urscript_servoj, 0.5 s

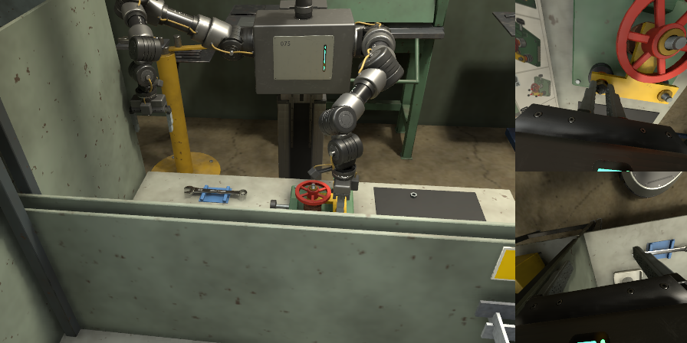R joints -14 120 4 121 -65 18 130, 362 -519 204, 0 0 -100, 0 100 0, 110. L joints 102 -2 -129 52 -65 33 -129, 661 112 114, 0 0 -100, -99 12 0, 18. Torso joints 730. Camera 1691 -22 1019, -80 -8 -60, -7 100 -4
servoj([-0.2491, 2.0886, 0.0671, 2.1088, -1.1258, 0.3207, 2.2657]) # right
rq_move(0) # right
servoj([1.7784, -0.0398, -2.2540, 0.9000, -1.1263, 0.5761, -2.2585]) # left
rq_move(213) # left
set_torso([0.730])

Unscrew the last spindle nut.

servoj([-0.2476, 2.0907, 0.0680, 2.1078, -1.1268, 0.3240, 2.2655]) # right
servoj([1.7193, -0.0366, -2.0903, 0.7900, -1.2906, 0.4700, -1.2153]) # left
rq_move(255) # left
set_torso([0.729])
